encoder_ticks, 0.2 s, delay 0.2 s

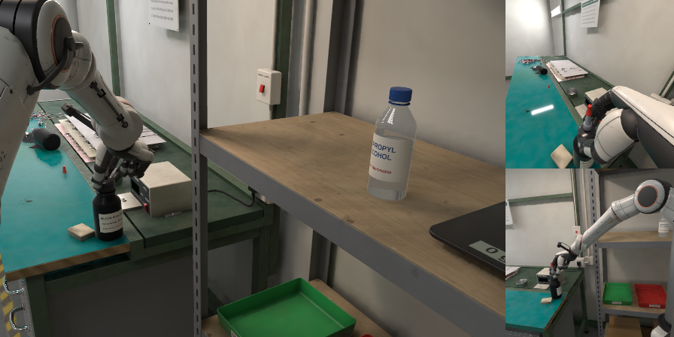R joints -104 49 74 51 14 -26, -229 802 166, -49 11 -86, 8 99 8, 35, tips 23 39 176, 34 94 178, 9 96 178, -14 57 87, -30 57 78. Torso joints 530. Camera 368 -183 625, -20 91 -36, 97 23 3
869,2604,2894,2629,2208,1758,35,23,39,176,34,94,178,9,96,178,-14,57,87,-30,57,78,530

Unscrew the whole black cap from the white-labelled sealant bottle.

867,2621,2895,2663,2202,1726,20,24,64,169,31,80,175,8,83,174,-14,58,81,-30,58,74,529
